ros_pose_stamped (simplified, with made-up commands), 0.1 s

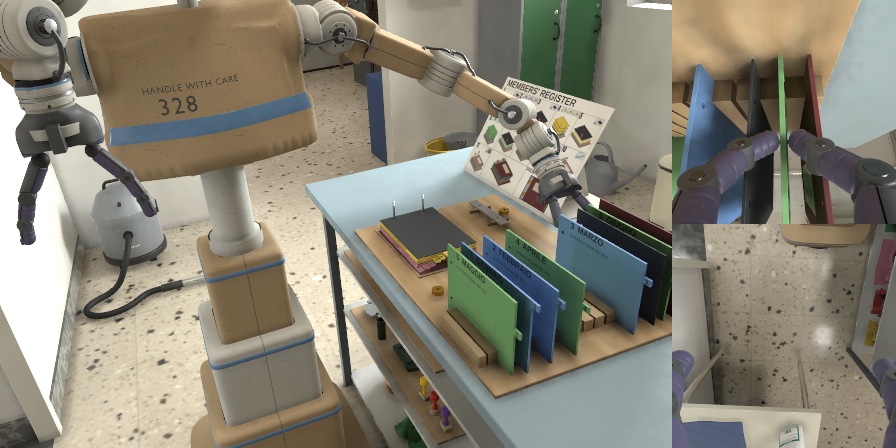R 470 -216 393, 0 0 -100, 0 100 0, 126, tips 0 -74 146, 0 74 147. L 389 667 85, 77 -1 -64, 2 100 0, 6, tips 0 11 145, 0 -11 146. Base. Camera 1178 -103 679, -85 26 -46, 34 94 -10
right_pose: {position: {x: 0.4703, y: -0.2164, z: 0.3933}, orientation: {x: 0.000, y: -1.000, z: 0.001, w: 0.001}}
right_gripper: {position: 0.1261}
right_thumb: {thumb_x: 0.0000, thumb_y: -0.0744, thumb_z: 0.1461}
right_index: {index_x: 0.0000, index_y: 0.0736, index_z: 0.1467}
left_pose: {position: {x: 0.3886, y: 0.6667, z: 0.0853}, orientation: {x: 0.008, y: 0.906, z: -0.002, w: 0.422}}
left_gripper: {position: 0.0058}
left_thumb: {thumb_x: 0.0000, thumb_y: 0.0115, thumb_z: 0.1454}
left_index: {index_x: 0.0000, index_y: -0.0110, index_z: 0.1463}
base: {forward: 0.0000, left: 0.0000, turn_left: 0.000}

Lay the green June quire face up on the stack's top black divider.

right_pose: {position: {x: 0.4694, y: -0.2166, z: 0.3935}, orientation: {x: 0.000, y: -1.000, z: 0.001, w: 0.001}}
left_pose: {position: {x: 0.3953, y: 0.6662, z: 0.0862}, orientation: {x: 0.008, y: 0.907, z: -0.002, w: 0.422}}
left_gripper: {position: 0.0060}
left_thumb: {thumb_x: 0.0000, thumb_y: 0.0118, thumb_z: 0.1456}
left_index: {index_x: 0.0000, index_y: -0.0108, index_z: 0.1464}
base: {forward: 0.0001, left: 0.0000, turn_left: 0.000}
